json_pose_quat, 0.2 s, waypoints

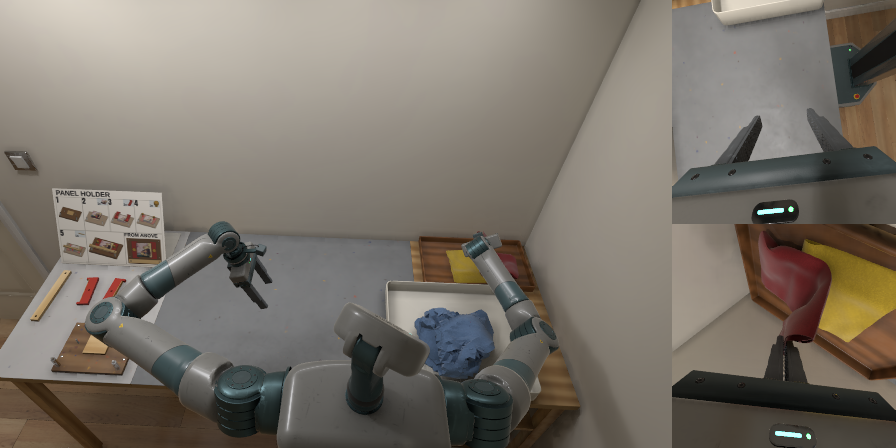R 880 -481 135, 72 -35 -60, 0 86 -51, 4. L 510 290 244, 1 -34 -94, -100 -1 0, 84. Base. Camera -293 46 1349, 71 3 -70, 5 -100 2
{"right": {"position": [0.880, -0.481, 0.135], "rotation": [0.378, -0.103, 0.888, -0.241], "gripper": 0.004}, "left": {"position": [0.510, 0.290, 0.244], "rotation": [0.120, 0.701, -0.692, 0.124], "gripper": 0.084}, "base": [0.000, 0.000, 0.000]}

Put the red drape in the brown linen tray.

{"right": {"position": [0.878, -0.462, 0.115], "rotation": [0.370, -0.109, 0.888, -0.251], "gripper": 0.000}, "left": {"position": [0.510, 0.290, 0.245]}}
